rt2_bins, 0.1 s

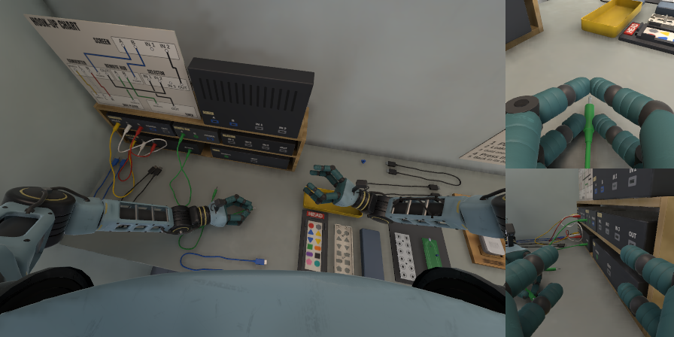R 407 -186 944, 41 91 9, 91 -41 0, 50, tips 19 -33 131, 19 33 131, -19 33 131, -19 -33 131. L 352 20 834, 28 -90 -33, -95 -30 1, 0, tips 19 6 130, 19 -6 130, -19 -11 132, -19 10 131. Base. Head 0 60. Camera 119 -1 1518, 49 0 -87, 0 -100 0

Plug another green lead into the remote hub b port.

0 128 128 128 128 128 128 140 128 128 128 128 128 128 128 128 128 128 128 128 118 125 127 128 130 122 255 128 128 128 128 128 128 128 128 128 128 128 128 128 128 128 128 128
